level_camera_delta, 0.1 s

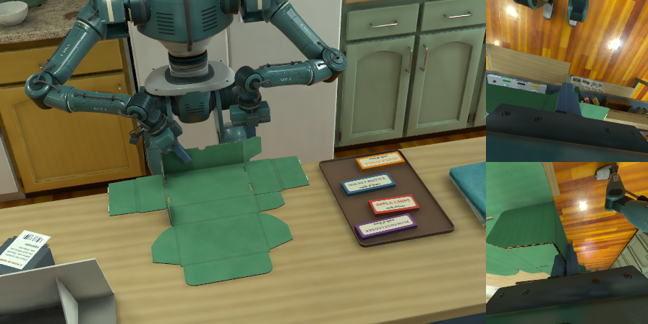R -207 1030 1443, 50 86 5, -19 6 98, 2. L -20 1036 1523, 0 100 0, 98 0 19, 0. Base. Camera 1938, -3 59 81, 100 4 0

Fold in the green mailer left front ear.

R500500500500500500498 L519498477500500500501 B500500500
